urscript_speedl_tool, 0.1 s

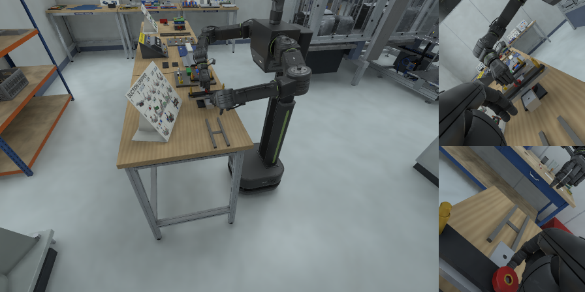R -60 585 1147, 2 100 -1, 24 -2 -97, 15, tips 8 21 104, 14 59 105, 5 37 58, -8 34 53, -18 34 48. L 11 525 848, -8 94 33, 23 34 -91, 52, tips 13 -7 105, 20 -71 106, 6 -72 105, -9 -34 55, -18 -33 50. Base. Camera 1595, 1 67 74, 100 -2 0

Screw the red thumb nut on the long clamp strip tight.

speedl(in_tool([0.000, 0.000, 0.000, 0.00, 0.00, 0.00]), a=5) # right
rq_move(193) # right
set_thumb([0.003, -0.034, 0.001]) # right
set_index([-0.006, 0.032, -0.001]) # right
set_middle([0.000, 0.000, 0.000]) # right
set_ring([0.000, 0.000, 0.000]) # right
set_little([0.000, 0.000, 0.000]) # right
speedl(in_tool([0.000, 0.000, 0.000, 0.00, 0.00, 0.00]), a=5) # left
rq_move(90) # left
set_thumb([0.000, 0.000, 0.000]) # left
set_index([0.000, 0.000, 0.000]) # left
set_middle([0.000, 0.000, 0.000]) # left
set_ring([0.000, 0.000, 0.000]) # left
set_little([0.000, 0.000, 0.000]) # left
set_base([0.000, 0.000, 0.00])
